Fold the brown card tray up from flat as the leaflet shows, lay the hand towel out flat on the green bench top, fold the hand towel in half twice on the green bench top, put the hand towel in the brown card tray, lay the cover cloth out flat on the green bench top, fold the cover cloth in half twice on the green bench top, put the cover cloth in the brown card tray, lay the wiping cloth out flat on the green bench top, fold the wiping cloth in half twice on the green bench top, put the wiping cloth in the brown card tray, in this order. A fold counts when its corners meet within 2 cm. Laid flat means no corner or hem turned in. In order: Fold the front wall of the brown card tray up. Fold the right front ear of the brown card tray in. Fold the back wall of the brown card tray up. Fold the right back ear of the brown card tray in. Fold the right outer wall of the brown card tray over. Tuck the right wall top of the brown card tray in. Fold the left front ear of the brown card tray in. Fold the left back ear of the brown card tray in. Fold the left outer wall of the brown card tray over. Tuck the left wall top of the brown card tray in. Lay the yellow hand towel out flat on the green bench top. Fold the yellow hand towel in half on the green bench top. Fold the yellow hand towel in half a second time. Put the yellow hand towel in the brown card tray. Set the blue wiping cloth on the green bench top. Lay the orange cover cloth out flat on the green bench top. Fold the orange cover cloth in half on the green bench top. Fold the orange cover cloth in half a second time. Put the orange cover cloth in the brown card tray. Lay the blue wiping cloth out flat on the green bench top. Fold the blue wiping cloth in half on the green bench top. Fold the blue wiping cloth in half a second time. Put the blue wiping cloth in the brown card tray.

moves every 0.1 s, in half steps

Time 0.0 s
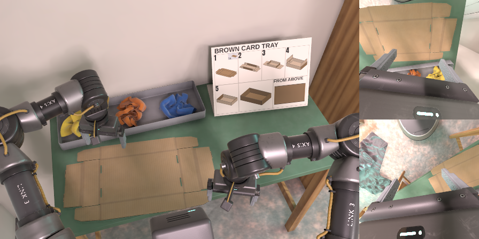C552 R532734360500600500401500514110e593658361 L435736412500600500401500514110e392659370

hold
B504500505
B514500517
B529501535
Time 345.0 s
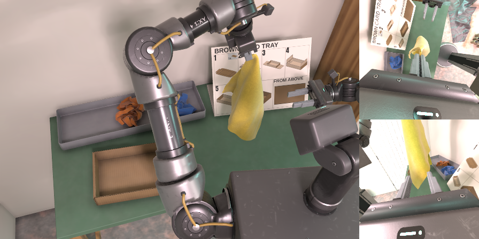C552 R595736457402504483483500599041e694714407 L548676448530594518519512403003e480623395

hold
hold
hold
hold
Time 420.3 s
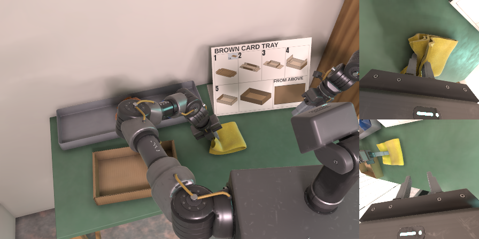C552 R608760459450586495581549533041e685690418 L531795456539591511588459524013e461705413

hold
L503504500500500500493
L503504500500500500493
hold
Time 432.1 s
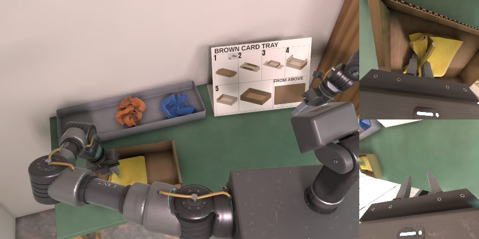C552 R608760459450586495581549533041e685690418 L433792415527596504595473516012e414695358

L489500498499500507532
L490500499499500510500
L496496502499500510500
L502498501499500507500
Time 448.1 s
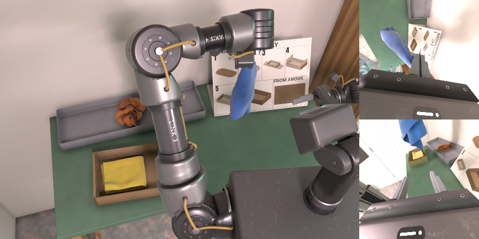C552 R599740450404524484486510599055e701705403 L542677447503587550498450587002e485614386

R493490496511496509500 L538494462494492492500e522488490
R493492496511496509504 L536496465495494493500
R493494496508496509500 L532498467494494495500
R493494496506498508500 L529498470494494495500
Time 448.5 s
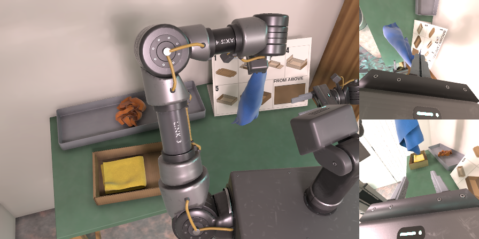C552 R598738449403519483483502599059e701707403 L549676441504588548493453588002e489612384

R496496499505498504497 L519500482
L507498492
R500498500502500501500
L498500499
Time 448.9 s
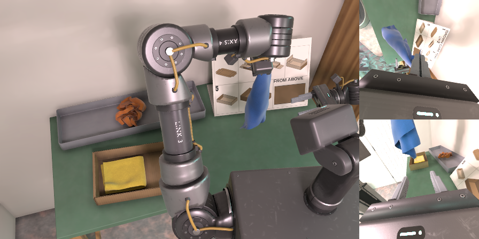C552 R598738449403518483483500598056e700707403 L551676439505589546490454589002e490611384

hold
hold
R500500500
hold
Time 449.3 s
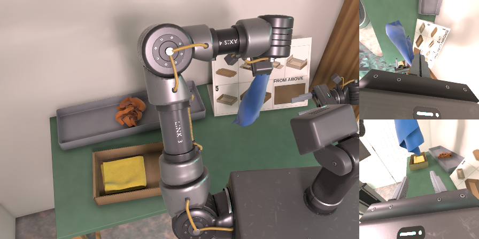C552 R598738449403517483483500599056e701708403 L551676439505589546491454589002e490611384

hold
hold
hold
hold
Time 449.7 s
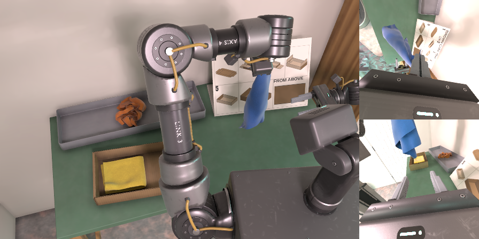C552 R598738449403517483483500599056e701708403 L551676439505589546491454589002e490611384

R497500500
hold
hold
hold
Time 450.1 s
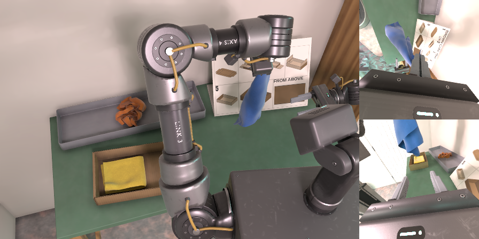C552 R597738449403517483483500598056e700708403 L551676439505589546491454589002e490611384

hold
hold
hold
hold
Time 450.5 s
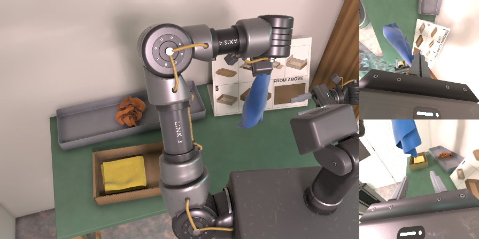C552 R597738449403517483483500599056e700708403 L551676439505589546491454589002e490611384

hold
hold
hold
hold
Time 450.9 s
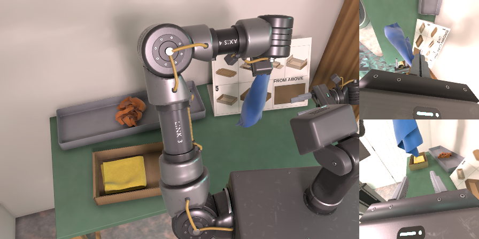C552 R597738449403517483483500599056e700708403 L551676439505589546491454589002e490611384

hold
hold
hold
hold
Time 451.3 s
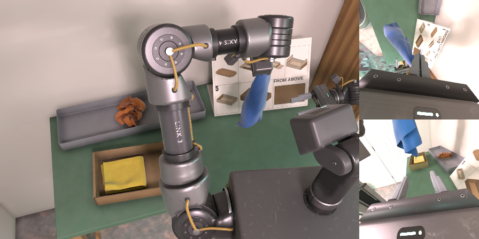C552 R597738449403517483483500599056e700708403 L551676439505589546491454589002e490611384

hold
hold
hold
hold
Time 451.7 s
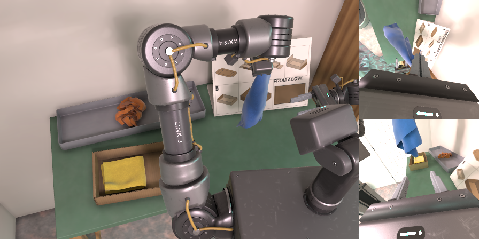C552 R597738449403517483483500599056e700708403 L551676439505589546491454589002e490611384

hold
hold
hold
hold
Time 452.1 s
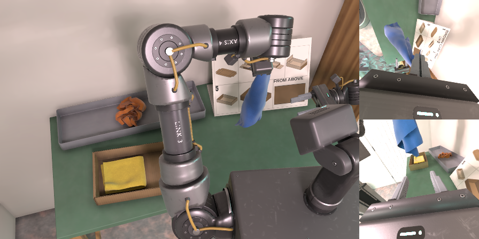C552 R597738449403517483483500599056e700708403 L551676439505589546491454589002e490611384

hold
hold
hold
hold
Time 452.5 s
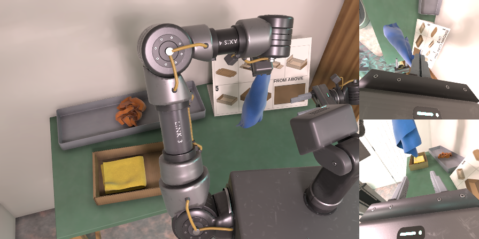C552 R597738449403517483483500599056e700708403 L551676439505589546491454589002e490611384

hold
hold
hold
hold
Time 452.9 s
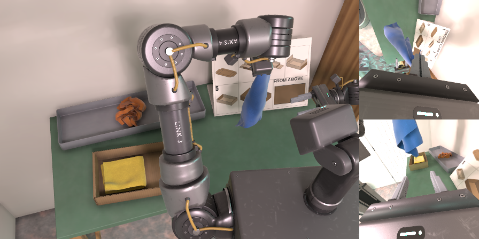C552 R597738449403517483483500599056e700708403 L551676439505589546491454589002e490611384

hold
hold
hold
hold
hold
